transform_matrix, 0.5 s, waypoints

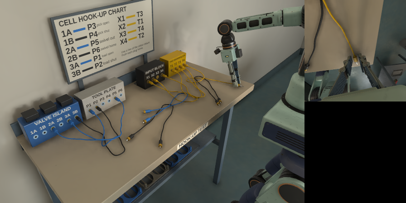R 394 -253 25, -34 -5 -94, 16 -99 0, 25. Base. Camera -81 783 620, 61 -57 -55, -70 -72 -4
matrix: 0.928 0.158 -0.337 0.394 0.150 -0.987 -0.049 -0.253 -0.340 -0.005 -0.940 0.025; gripper: 0.025
base: 0.000 0.000 0.000

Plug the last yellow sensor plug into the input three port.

matrix: 0.928 0.158 -0.337 0.394 0.150 -0.987 -0.049 -0.254 -0.340 -0.005 -0.940 0.022; gripper: 0.000
